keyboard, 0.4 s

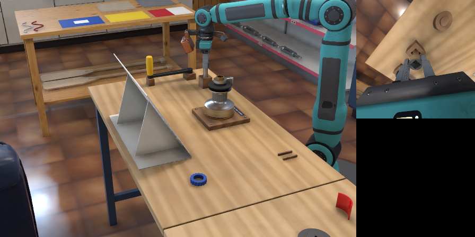R 114 719 1888, 0 100 0, -15 0 -99, 30. Camera 1648, -1 47 88, 100 2 0

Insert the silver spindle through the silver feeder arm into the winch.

> r16 w1 x30
